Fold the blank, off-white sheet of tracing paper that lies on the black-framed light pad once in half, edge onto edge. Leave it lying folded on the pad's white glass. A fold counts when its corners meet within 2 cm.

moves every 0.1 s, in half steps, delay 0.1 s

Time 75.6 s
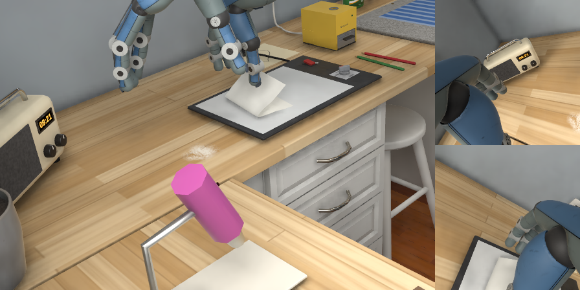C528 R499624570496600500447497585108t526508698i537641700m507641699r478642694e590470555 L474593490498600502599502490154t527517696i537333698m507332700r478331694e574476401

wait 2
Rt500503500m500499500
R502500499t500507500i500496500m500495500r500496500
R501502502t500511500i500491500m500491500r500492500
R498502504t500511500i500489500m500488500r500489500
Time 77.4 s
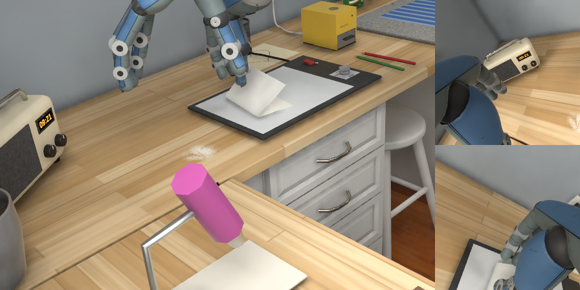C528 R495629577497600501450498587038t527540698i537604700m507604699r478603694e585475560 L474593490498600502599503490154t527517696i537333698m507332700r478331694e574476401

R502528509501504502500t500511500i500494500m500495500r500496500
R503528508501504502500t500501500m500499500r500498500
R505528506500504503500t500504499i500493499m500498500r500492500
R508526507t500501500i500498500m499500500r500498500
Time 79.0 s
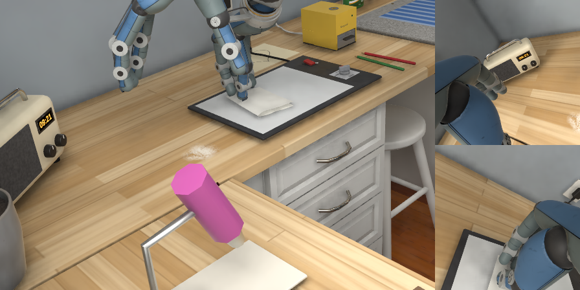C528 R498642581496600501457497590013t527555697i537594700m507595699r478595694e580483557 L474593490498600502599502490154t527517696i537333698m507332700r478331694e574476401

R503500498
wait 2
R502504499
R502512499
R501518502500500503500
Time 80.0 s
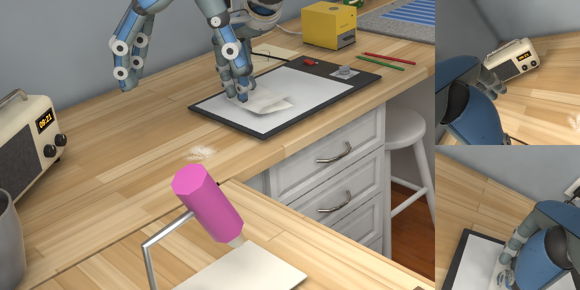C528 R498643582496600500457498590013t526555697i537594700m507595699r478595694e579484557 L474593490498600502599503490154t527517696i537333698m507332700r478331694e574476401

Rt501500501
R504520499t502497501i500504500m500502500r500503500
R508520497t502496501
R509518496t503493501i500507500m500505500r500505500
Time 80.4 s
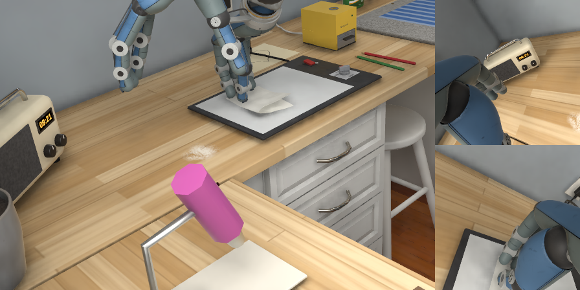C528 R497643581496600500457499590013t525556698i537594700m507595699r478595694e579484558 L474593490498600502599502490154t527517696i537333698m507332700r478331694e574476402

R510518493t503492501i500504500
R510518490t503488501i500506500m500505500r500505500
R509516488t503486501i500505500
R510516487t503482502i500508501m500506501r500505500
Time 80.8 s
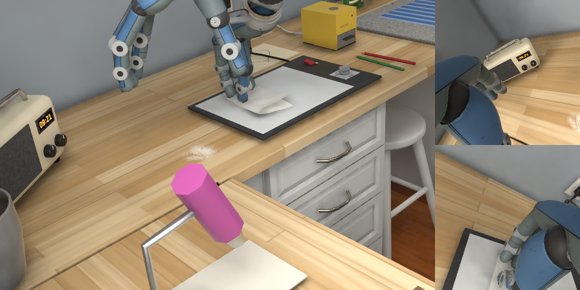C528 R498644581495600500457498590018t525556697i537599699m507599699r478601694e579484557 L474593490498600502599502490154t527517696i537333698m507332700r478331694e574476402

R510516487t503481503i500508501m500506501r500503500
R512518486t503478503i500511501m500509501r500504500
R511520484t502479503i500510501m500508501r500503500
R511520484t501475503i500510501m500510501r500505500
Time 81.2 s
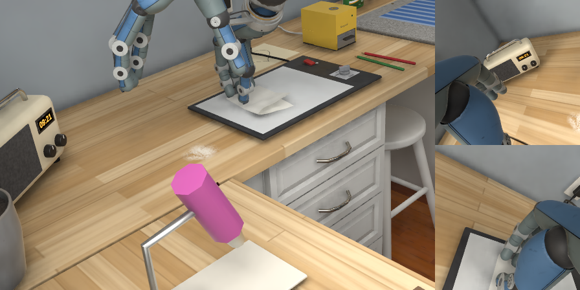C528 R498644581495600501457497590029t528550696i537606699m507604699r478605694e579484555 L474593490498600502599503490154t527517696i537333698m507332700r478331694e574476401

R511520482t501475503i500508501
R512520483t500472502i500510500m500510500r500505500
R512520483t499472502
R512520483t499470502i501510500m500509500r500505500
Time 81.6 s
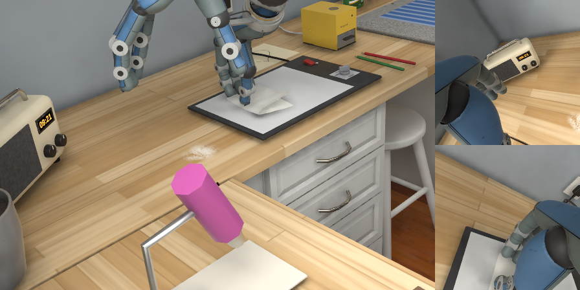C528 R499644580495600501457497590044t529543696i537612699m507612699r478611694e580484555 L474593490498600502599503490154t527517696i537333698m507332700r478331694e574476401

R513520480t498482502i500504500m500503500r500501500
R514520479t499481502m500502500
R514522479t498496501r500502500
R514522479t498495502i500499500
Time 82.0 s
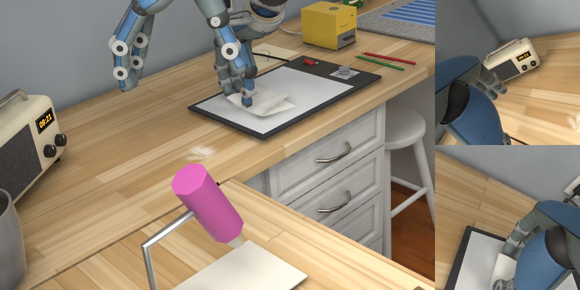C528 R499644579495600500458498591059t528537696i537622700m507620699r478614694e580484554 L474593491498600502599502490154t527517696i537333698m507332700r478331694e574476401

R514520479i500498500r500504500
R514520482t499489502i500499500m500500501r500506500
R513522485t499486502m500501500r500506500
R513520485t499479502i500502500m500504500r500507500
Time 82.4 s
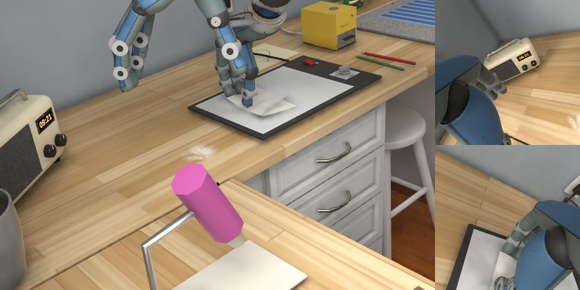C528 R499644577495600500457497590053t528543696i537622700m507621699r478618694e580484553 L474593490498600502599503490154t526517696i537333698m507332700r478331694e574476401

R514522482t498476502 L503500500
R515520481t498470502i500505500m500506500r500505500
R515520481t498468502m500505500
R515520481t498465501i500506500m500507500r500505500
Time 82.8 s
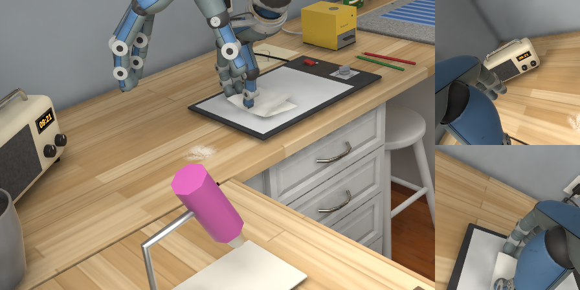C528 R500644576495600500458497590061t527538696i537625700m507625699r478625694e580484552 L474593490498600502599502490154t527517696i537333698m507332700r478331694e574476402

R514522482t498465501i500504500
R515522481t498464500i500504500m500504500r500505500
R515522481t499466499m500501500
R516522478t499466498i500504500m500503500r500505500
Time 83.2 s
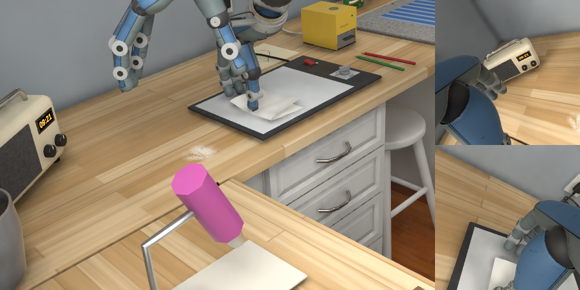C528 R500644576495600499458498591082t526523697i537631700m507632699r478630694e580483552 L474593490498600502599502490154t527517696i537333698m507332700r478331694e574476401

R514520479t499470497i500503500
R513520480t500489499i500504500m500504501r500505500
R512518483t500510502i500503500 L503500500
R512518486t501513502i500504500m500503501r500505500
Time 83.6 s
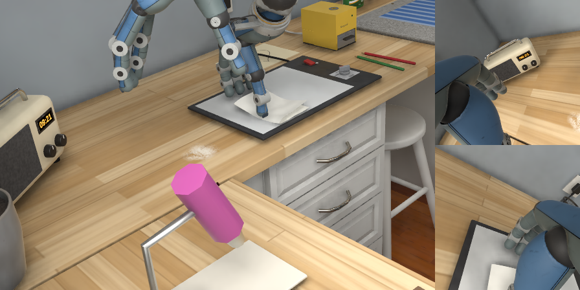C528 R501644573495600501457497590119t525491696i537636700m507637699r478636694e581484549 L474593490498600502599503490154t526517696i537333698m507332700r478331694e574476401

R512520489t501513502i500499500m500500501r500503500
R512520489t501508502i500495500m500496500r500494500
R510520490t501512502i500492500m500493500
R510520490t501516502i500492500m500491500
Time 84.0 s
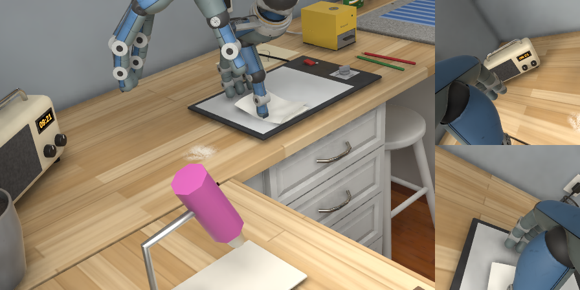C528 R502644572495600501457497590115t526498698i537635700m507642699r478636694e581483549 L474593490498600502599502490154t526517696i537333698m507332700r478331694e574476402

hold
hold
R509520496i500497500m500491500r500498500
Rt501510501i500498500
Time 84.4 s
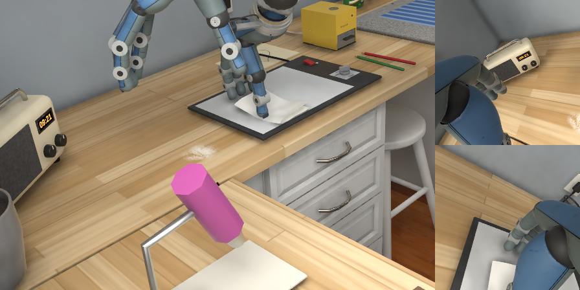C528 R502644571496600500457498590108t526501698i537630700m507640699r478632694e581483549 L474593490498600502599502490154t527517696i537333698m507332700r478331694e574476402

Rt501508501i500499500m500493500
Rt501506500i500501500m500494500 L504500502
Rt501504500i500502500m500495500
Rt501503500
R508514497503500500500r500498500
R508508494507500500500
R510504493510500503500t501503500
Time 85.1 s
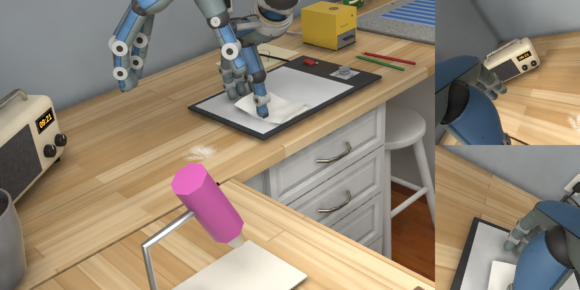C528 R502644571495600500457498590107t526501698i537630699m507638699r478629694e581483548 L474593490498600502599503490154t527517696i537333698m507332700r478331694e574476401

R510502493512500503500m500497500
R508502494512500506500t500506500i500511500m500507500r500514500
Rt500507500
R505502504500500500500t500507500 L504502499
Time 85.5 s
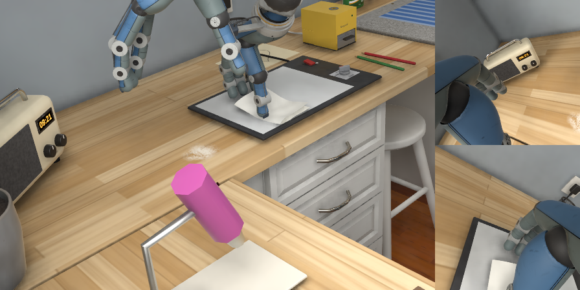C528 R503643571495600503457495590105t526503698i537633700m507635699r478631694e582483545 L474593490498600502599502490154t527517696i537333698m507332700r478331694e574476401

Rt500507500
Rt500507501
hold
hold
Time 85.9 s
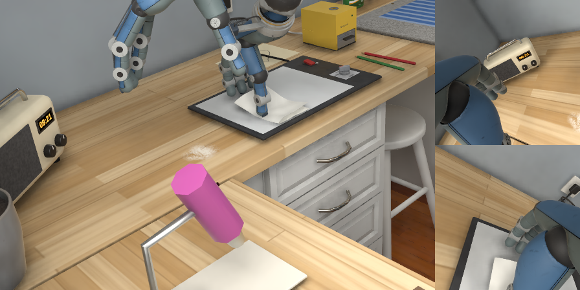C528 R503643571495600503457496590108t526508698i537642700m507642699r478642694e582483546 L474593490498600502599502490154t527517696i537333698m507332700r478331694e574476401

R504502499501500502500
hold
Rt500502500 L504500502
R503504500505498504500
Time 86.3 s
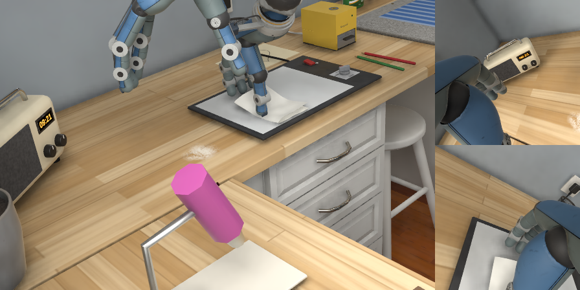C528 R503643571495600502458496590106t527510698i537642700m507642699r478642694e582482546 L474593490498600502599503490154t527517696i537333698m507332700r478331694e574476401

R501504502508498504500t500501500
R501504502
R499506506
R497506510t499502500
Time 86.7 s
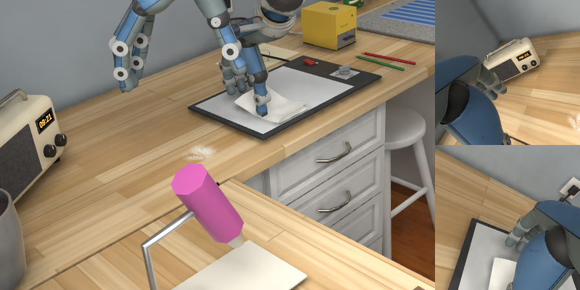C528 R503643571494600504457494590108t527508698i537642700m507642699r478642694e582483544 L474593490498600502599503490154t527517696i537333698m507332700r478331694e574476401

R495506514
R495504516
R495504519
R496502521t500506500
